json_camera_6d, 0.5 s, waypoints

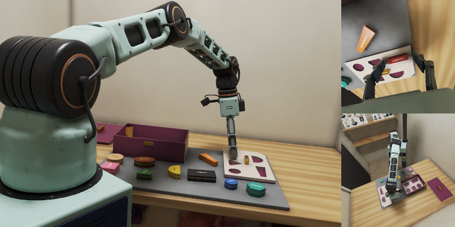R 216 118 1053, 13 97 21, 14 -23 96, 92. Camera 397, 7 -97 -24
{"arm": {"position": [0.216, 0.118, 1.053], "rotation": [-0.981, 0.094, 0.169, 0.145, -0.227, 0.963], "gripper": 0.092}}

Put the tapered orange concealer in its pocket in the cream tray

{"arm": {"position": [0.205, 0.100, 1.041], "rotation": [-0.986, 0.136, 0.101, 0.067, -0.237, 0.969], "gripper": 0.092}}
